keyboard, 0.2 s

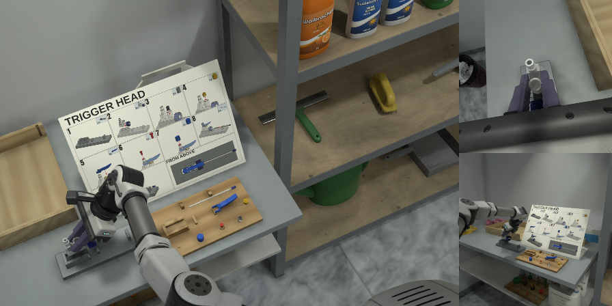R -420 1338 732, -64 71 -29, -42 -1 91, 17. Base. Camera 1422, -3 80 59, 100 4 0

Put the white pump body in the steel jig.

> a3 f3 s3 l1 x8
